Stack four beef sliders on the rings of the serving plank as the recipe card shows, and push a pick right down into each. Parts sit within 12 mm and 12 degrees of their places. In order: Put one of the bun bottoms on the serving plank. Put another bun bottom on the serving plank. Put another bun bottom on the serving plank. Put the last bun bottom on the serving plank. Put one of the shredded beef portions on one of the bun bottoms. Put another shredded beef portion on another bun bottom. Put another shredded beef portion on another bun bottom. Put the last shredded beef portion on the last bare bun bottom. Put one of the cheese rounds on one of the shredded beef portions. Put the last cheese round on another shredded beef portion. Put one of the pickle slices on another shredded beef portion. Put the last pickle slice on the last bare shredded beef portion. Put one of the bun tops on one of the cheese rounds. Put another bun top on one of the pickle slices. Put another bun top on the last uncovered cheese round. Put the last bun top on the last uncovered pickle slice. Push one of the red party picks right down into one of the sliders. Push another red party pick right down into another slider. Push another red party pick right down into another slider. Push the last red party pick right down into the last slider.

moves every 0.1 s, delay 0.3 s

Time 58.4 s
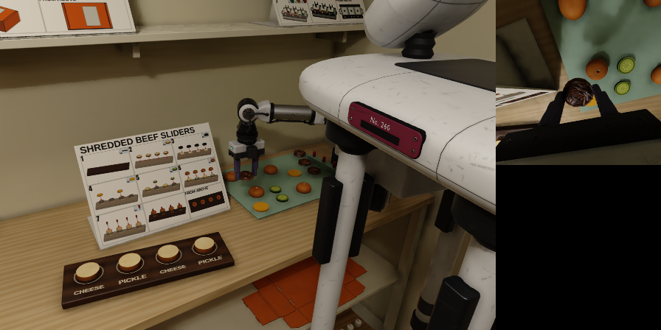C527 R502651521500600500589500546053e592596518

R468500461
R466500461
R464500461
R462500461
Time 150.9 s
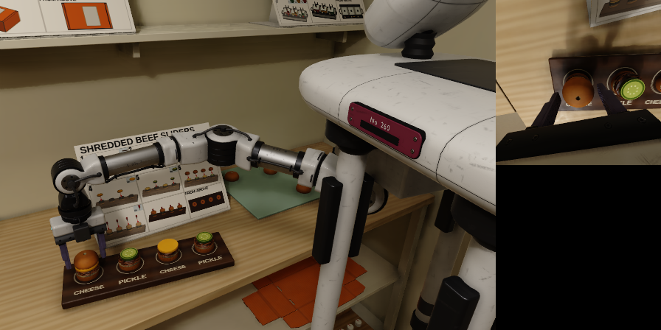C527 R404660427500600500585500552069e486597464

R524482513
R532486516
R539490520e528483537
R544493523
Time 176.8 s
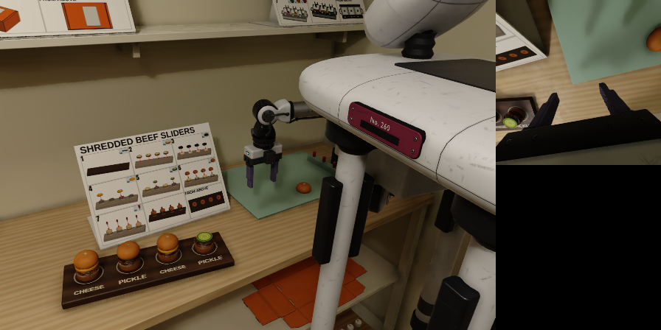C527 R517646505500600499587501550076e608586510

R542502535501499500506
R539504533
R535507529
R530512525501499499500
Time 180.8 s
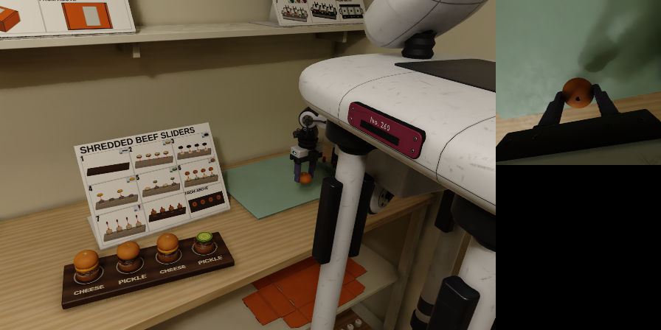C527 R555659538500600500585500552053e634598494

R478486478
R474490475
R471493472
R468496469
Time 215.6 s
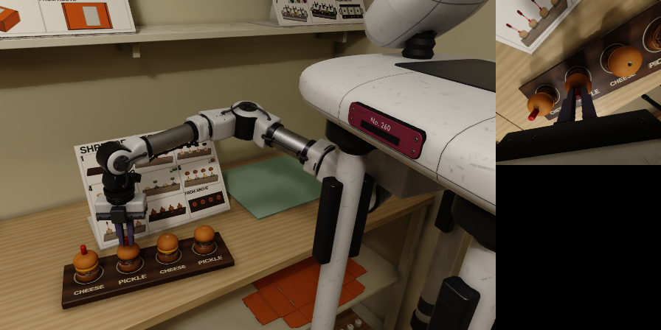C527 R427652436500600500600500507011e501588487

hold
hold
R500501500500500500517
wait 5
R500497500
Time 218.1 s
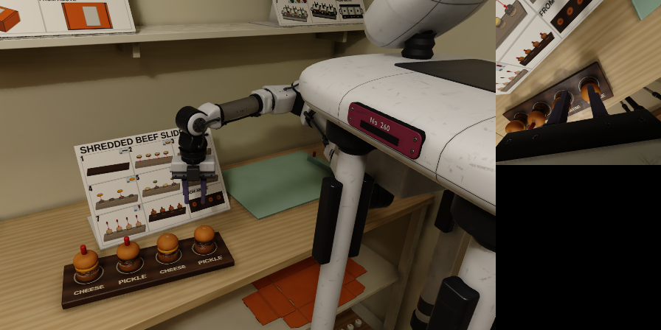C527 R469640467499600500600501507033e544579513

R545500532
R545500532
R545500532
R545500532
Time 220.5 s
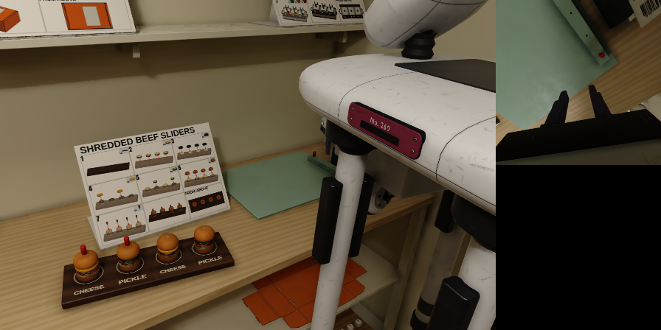C527 R585641553499600499600501508038e642598485

R519523513
R513524509
R507522505
R503518502
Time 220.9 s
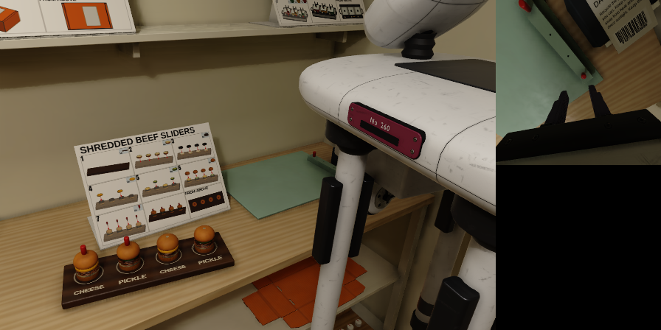C527 R597648562500600499600500508038e642601485

R501509501
R500503500
hold
hold
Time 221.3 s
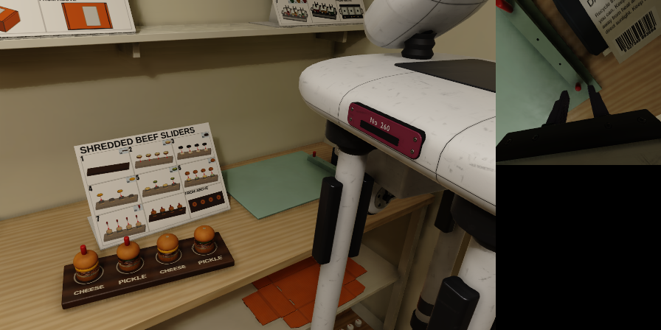C527 R600657564500600500600500508035e642606485

R500506499
R499512498
R499514498
R499513499
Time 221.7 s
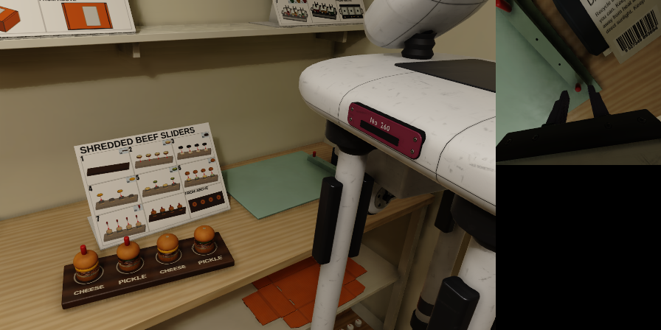C527 R600658564500600500600500508035e642606485

R500510500
R500508500
R500506500
R500504500
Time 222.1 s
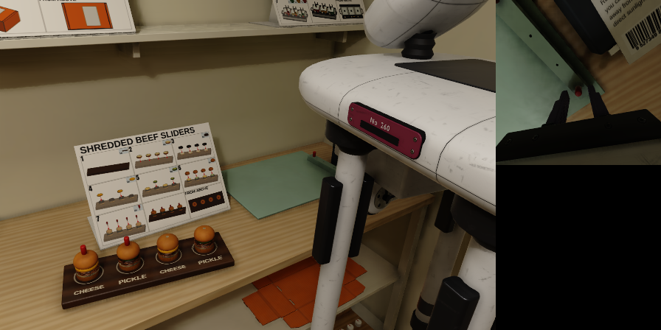C527 R600664563500600500600500508035e643609484

hold
hold
R500500500500500500473
hold
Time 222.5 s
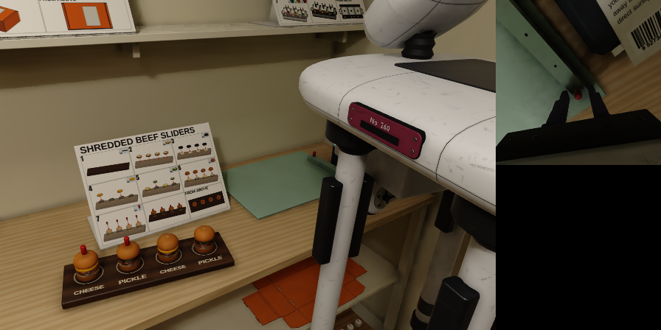C527 R600666563500600500600500508035e643610484

hold
hold
hold
hold
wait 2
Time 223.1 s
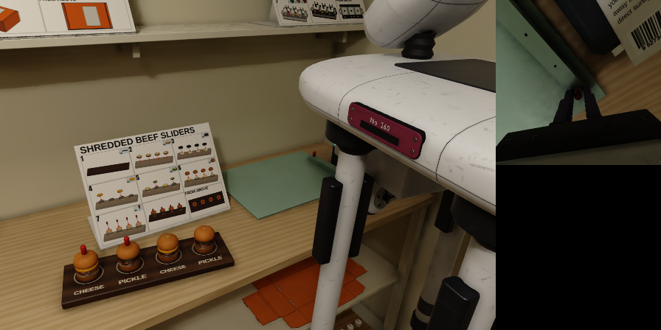C527 R600666563500600500600500508013e643610484

R499493500
R499484500
R499473500
R498466499
R495465496
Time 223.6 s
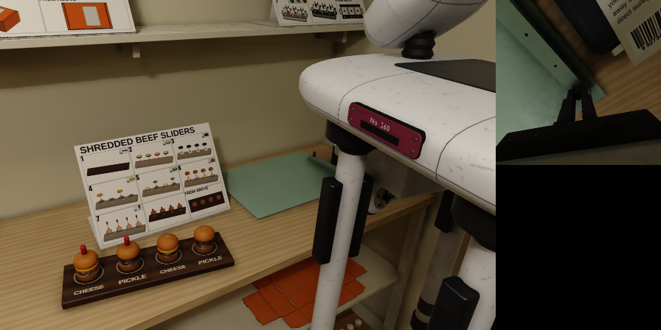C527 R600665563500600500600500508012e643610484

R492469493
R486474490
R481477486
R476482482
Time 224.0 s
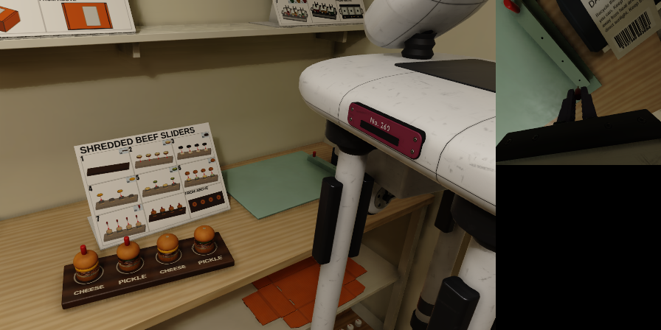C527 R599651562500600500600500508012e642603484

R471486479
R466490475
R462493472e497487501
R458496469e496481501
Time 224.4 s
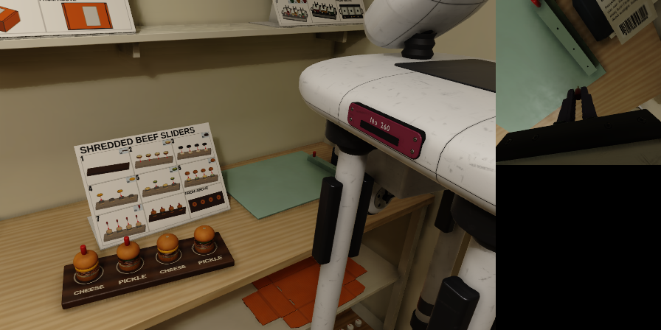C527 R589640555501600500600499508012e642596484

R456499467e494484504
R455501467e491490509
R454501467
R454500466
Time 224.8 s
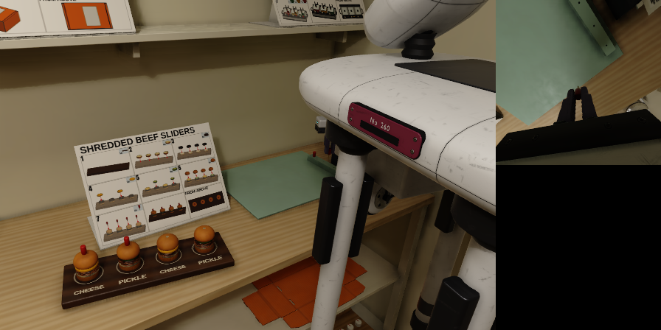C527 R575638544501600500600499508012e641591484

R454500466499500501500
R455500467
R455500467
R454500466
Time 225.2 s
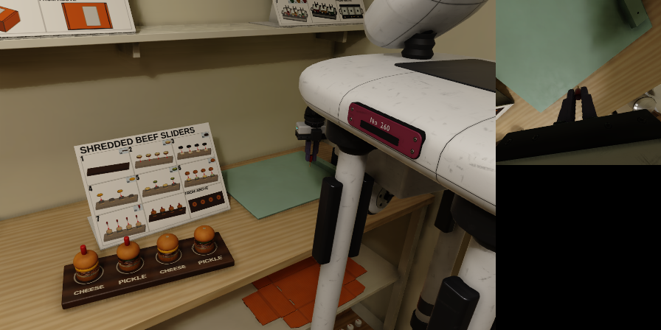C527 R556638528501600500600499508012e636587489

R454500466e467496527
R454500466e463497528
R455501466
R455500466
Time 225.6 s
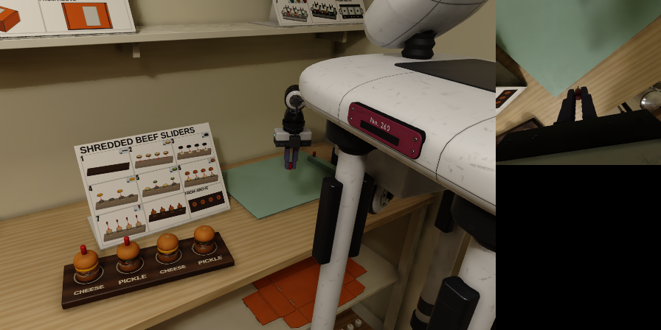C527 R536638513501600500600499507012e625583498

R455500466
R454500467
R455500467
R455500466499500501500e443499513
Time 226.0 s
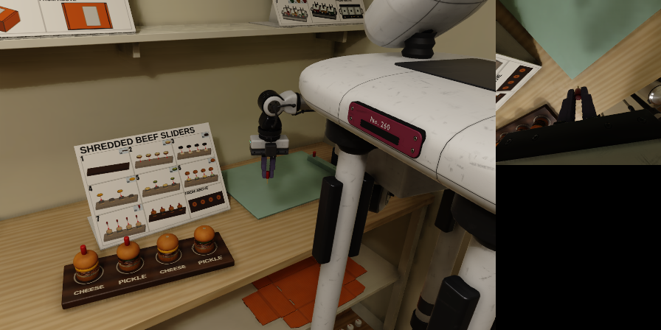C527 R517638498501600500600499507012e606580509

R455500466e441504510
R455500466e437512508
R455500466e438510503
R455500466e440502496
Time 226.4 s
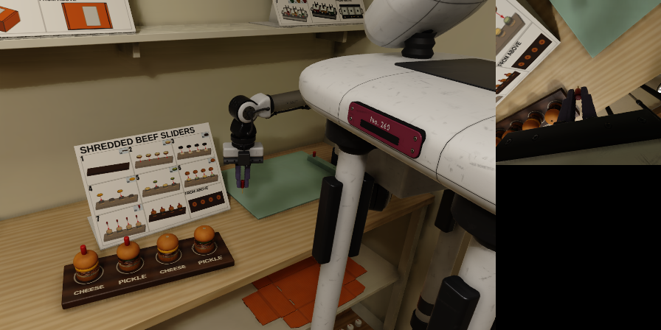C527 R497638482501600500600499507012e581576515

R456500467
R455501467
R455502467
R457504468
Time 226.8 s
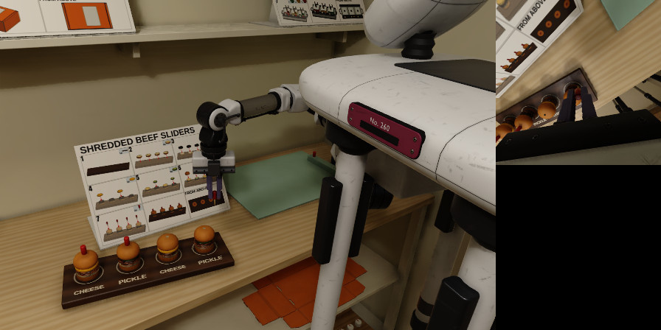C527 R478638467501600500600499507012e554579516

R460507470
R471510478
R482512487
R492508495
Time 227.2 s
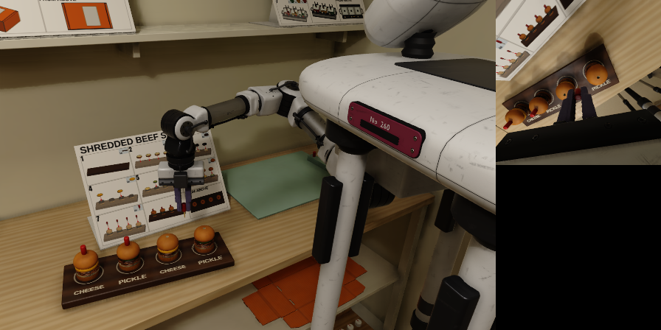C527 R459639452501600500600499507012e530578507

hold
hold
hold
hold
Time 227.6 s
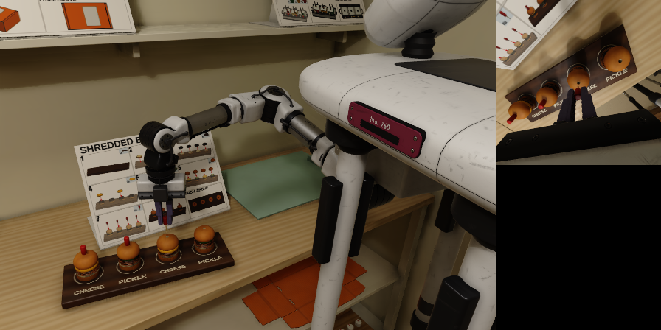C527 R450643445500600500600500507012e520580502

R500502500
R500504499
R500505499
R500506500
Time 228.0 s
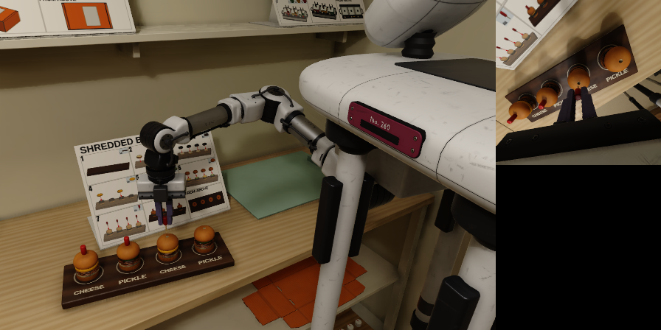C527 R450643445500600500600500507012e520580502

R500506500
R500505500
R500505500
R500506500
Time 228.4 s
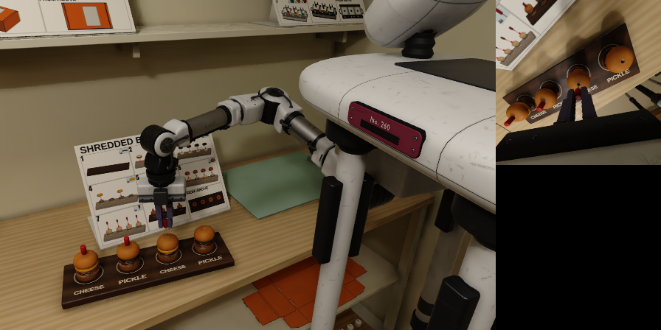C527 R450646445500600500600500507012e520581502

R500506500
R500505500
R500505500
R500505500
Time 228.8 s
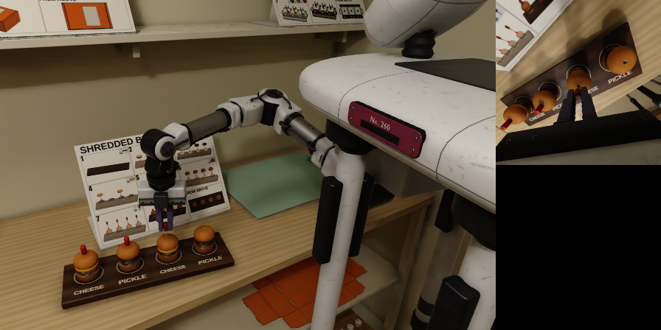C527 R450648445500600500600500507012e519582502

R500506500
R500505500
R500504500
R500503500
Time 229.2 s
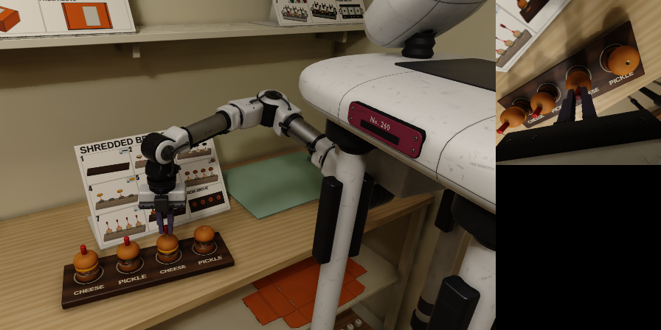C527 R450650445500600500600500507012e519584503

R500503500
R500503500
R500502500
R500502500
